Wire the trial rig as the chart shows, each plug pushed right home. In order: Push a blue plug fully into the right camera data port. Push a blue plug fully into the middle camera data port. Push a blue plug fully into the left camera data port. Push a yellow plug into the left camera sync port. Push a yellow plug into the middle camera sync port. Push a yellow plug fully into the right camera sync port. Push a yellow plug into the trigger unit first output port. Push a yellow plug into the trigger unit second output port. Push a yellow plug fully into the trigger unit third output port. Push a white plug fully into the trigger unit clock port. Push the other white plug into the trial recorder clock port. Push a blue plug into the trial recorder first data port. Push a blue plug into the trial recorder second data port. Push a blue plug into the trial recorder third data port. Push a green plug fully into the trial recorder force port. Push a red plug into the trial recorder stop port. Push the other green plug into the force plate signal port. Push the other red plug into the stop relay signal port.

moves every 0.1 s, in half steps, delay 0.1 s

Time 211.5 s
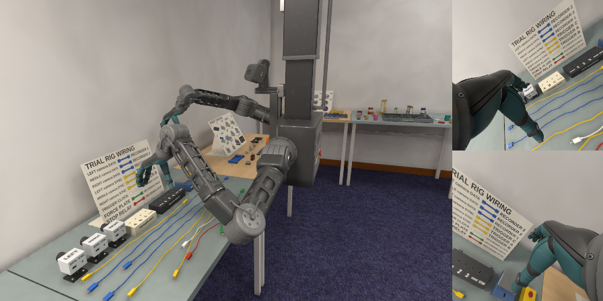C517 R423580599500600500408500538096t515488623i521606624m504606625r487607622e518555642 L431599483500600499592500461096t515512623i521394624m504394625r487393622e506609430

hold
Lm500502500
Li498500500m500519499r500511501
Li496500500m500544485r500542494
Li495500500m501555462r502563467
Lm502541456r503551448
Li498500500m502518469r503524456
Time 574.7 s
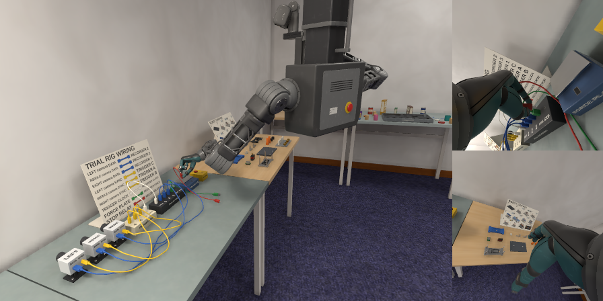C517 R603528677500600500439500579096t515488623i521606624m504606625r487607622e697523644 L434637598461580454591527469000t507464624i517444626m506455562r490457556e486591523

L529484509537492484500t504489497i501511496
L533488510535492483500
L535492510535492483500
L536494512537492484500
L536498512537494484500e513512470
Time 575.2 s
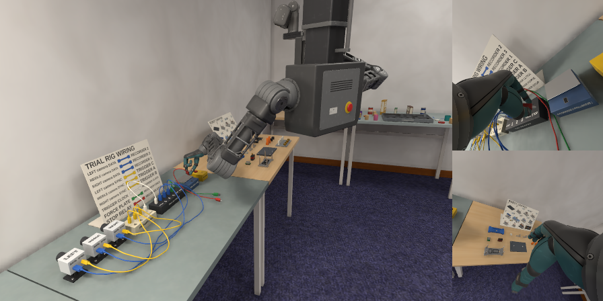C517 R603528677500600500439500579096t515488623i521606624m504606625r487607622e697523644 L442634601477595480597520483000t507465624i516444626m506455563r490457556e489593516

L537498510537494484500e515510471
L537500510535492483500e519512470
L539500511537492484500
L538502513537492484500
L537502510537492484500
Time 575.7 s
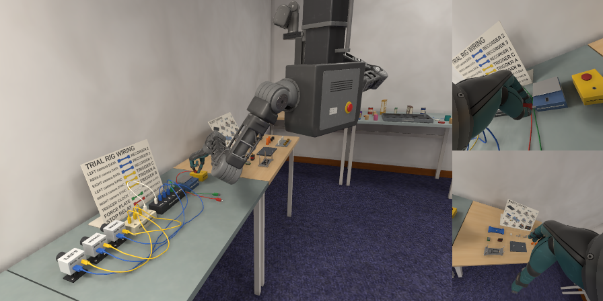C517 R603528677500600500439500579096t515488623i521606624m504606625r487607622e697523644 L453634605491599511599509494000t507465624i516444626m506455563r490457556e494597509

L537504510535492483500
L537512510537492484500
L537522510537494484500
L535536508537494484500e537512463
L533546508537492484500e539510466
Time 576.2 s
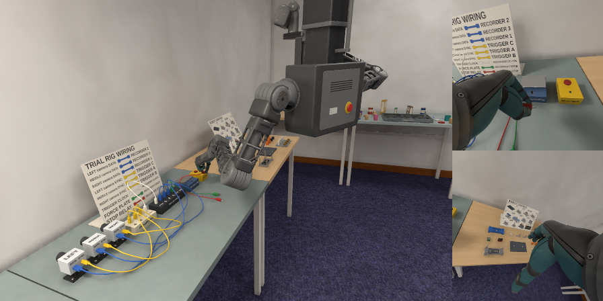C517 R603528677500600500439500579096t515488623i521606624m504606625r487607622e697523644 L462637609504591541600495501000t507465624i516444626m506455563r490457556e502601501

L531556507536492486500i502512496
L531562507534492485500
L525568506525494487500
L516570504518496492500t504487496i502513495
L506558501t504489497i501511496
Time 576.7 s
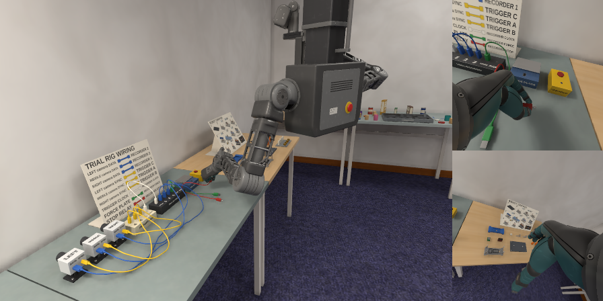C517 R603528677500600500439500579096t515488623i521606624m504606625r487607622e697523644 L470651612512576564598481504000t507465624i517444626m506455563r490457556e513604494

L502542498e508504502
L500520500
Li501508497
hold
hold
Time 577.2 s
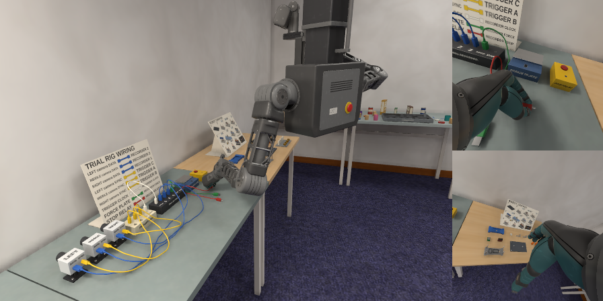C517 R603528677500600500439500579096t515488623i521606624m504606625r487607622e697523644 L471659612512574566598481504000t506464623i516445626m506455563r490457556e516605495

hold
hold
hold
hold
hold
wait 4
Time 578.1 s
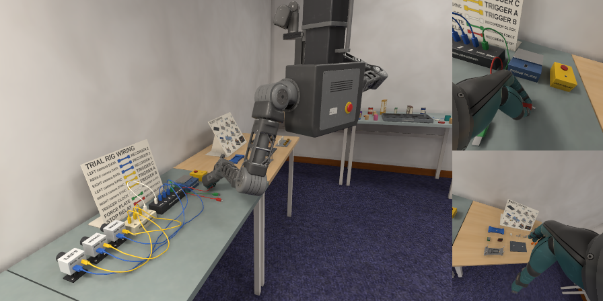C517 R603528677500600500439500579096t515488623i521606624m504606625r487607622e697523644 L471659612512574566598481504000t506464623i516444626m506455563r490457556e516605495

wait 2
L500502500
L500506500
L500510500
L500512500
L500510500
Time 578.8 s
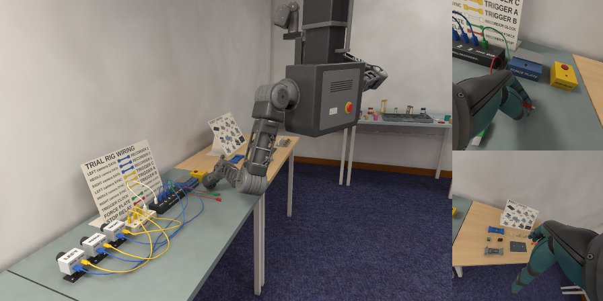C517 R603528677500600500439500579096t515488623i521606624m504606625r487607622e697523644 L471660612512574566598481504000t506464623i516444626m506455563r490457556e516605495

L500506500
hold
hold
Lt504493499i501508498
Lt501497499i500503499
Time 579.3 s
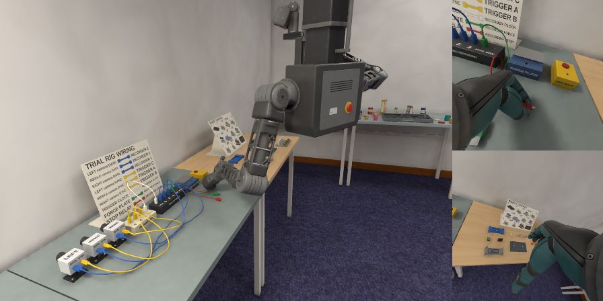C517 R603528677500600500439500579096t515488623i521606624m504606625r487607622e697523644 L471661612512574566598481504000t506464623i516444626m506455563r490457556e517605496

Lt500501500i500499500
Lt500503500i500497500
Lt501505500i500495500
Lt505511500i499489499m500502503r500502504
Lt508508500i499491499m500502505r500503506
